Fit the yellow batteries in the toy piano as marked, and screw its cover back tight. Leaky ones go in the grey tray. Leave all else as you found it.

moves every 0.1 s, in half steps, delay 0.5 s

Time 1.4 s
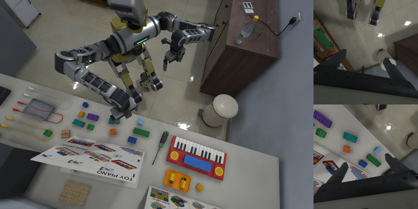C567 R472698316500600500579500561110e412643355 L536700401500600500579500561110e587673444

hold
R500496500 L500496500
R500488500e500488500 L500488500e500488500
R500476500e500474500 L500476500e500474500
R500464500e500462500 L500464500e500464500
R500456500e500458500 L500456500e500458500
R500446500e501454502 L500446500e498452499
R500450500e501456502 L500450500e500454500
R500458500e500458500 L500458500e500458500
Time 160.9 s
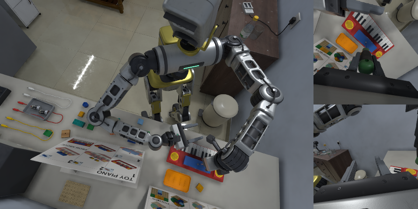C567 R563682294596506527527500404054e444677309 L568679258500600500594500535032e613629314

L501498502500384500500
L502500499500384500500
L500500500500382500500
L500500500500382500500
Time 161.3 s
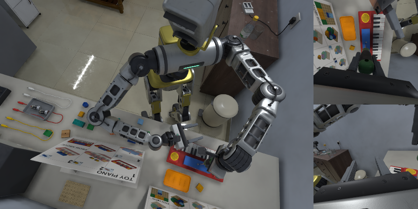C567 R563682294596506527527500404054e444677309 L568676258500600500537500593032e613627314

L501500502500382500500
L500500500500382500500
L500500500500384500500e497486503
L500500500499384498500
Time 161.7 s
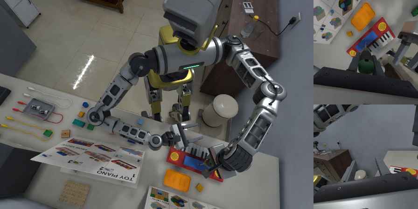C567 R563682294596506527527500404054e444677309 L568676258500600500453500588032e613626314

L498498501500382500500
L498498501500382500500
L500500500500382500500
L500500500500384500500
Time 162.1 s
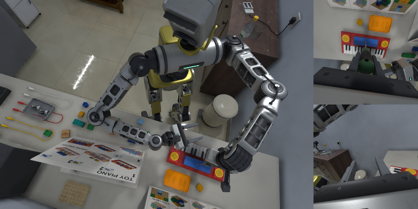C567 R563682294596505527527500404054e444677309 L568676258500600500402500521032e613624315

L500500500500386500500
L498500501500398500500
L498500501500416500500
L500500500500440500500
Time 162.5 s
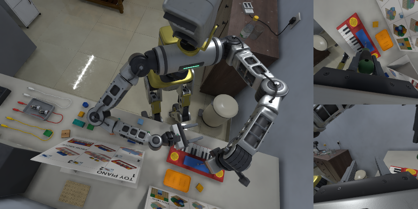C567 R563682294596506527527500404054e444677309 L568676258500600500421500438032e612622315

L500498500500464500500
L500498500500482500500
hold
hold
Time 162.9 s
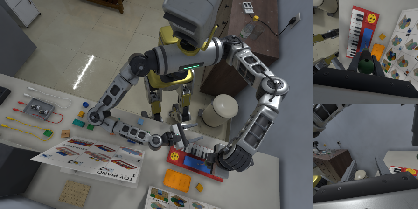C567 R563682294596506527527500404054e444677309 L568676258500600500478500403032e611621316

L502516501
L502532501
L502534501
L501526502
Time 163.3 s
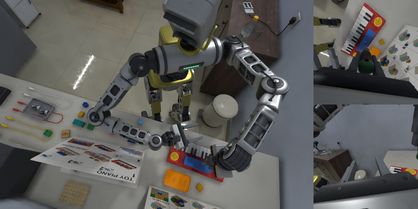C567 R563682294596506527527500404054e444677309 L568676258500600500502500400032e611620316

L501520502
L500514500500502500500
L500510500500510500500
L500508500500524500500
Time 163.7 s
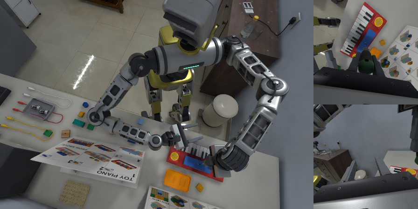C567 R563682294596506527527500404054e444677309 L568681258500600500502500400032e612621316

L500508500500548500500
L502506499500572500500
L502506499500594500500
L502506499500610500500
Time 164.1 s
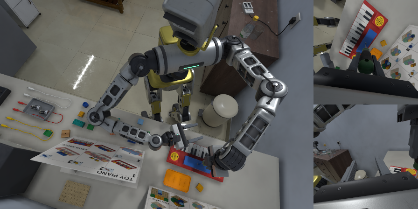C567 R562682294596506527527500404054e444677309 L568684259500600500499500400032e613623315

L500508500499618498500
L500508500499618498500
L500508500499618498500
L500508500500618500500
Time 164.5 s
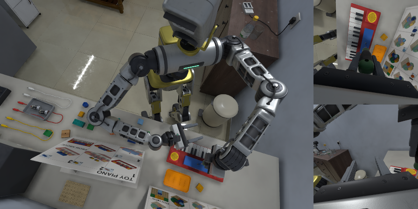C567 R562682294596506527527500404054e444677309 L568684259500600500452500412032e613625315

L502508499500620500500
L502508499500620500500
L500508500500618500500e502504499
L499506498500618500500
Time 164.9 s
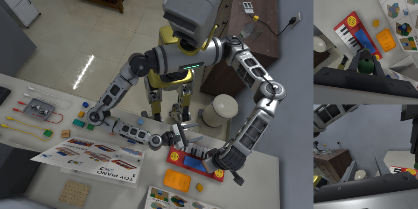C567 R562682294596506527527500404054e444677309 L568684259500600500402500479032e614627315

L499506498500620500500
L502506499500620500500
L500506500500618500500
L500506500500618500500
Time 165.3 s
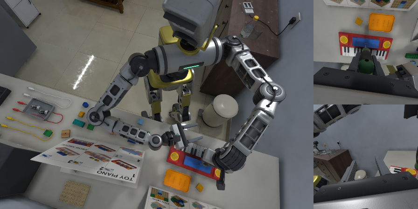C567 R562682294596506527527500404054e444677309 L568684259500600500421500562032e614628314

L500506500500618500500
L500506500500620500500
L500506500500620500500
L500506500500616500500
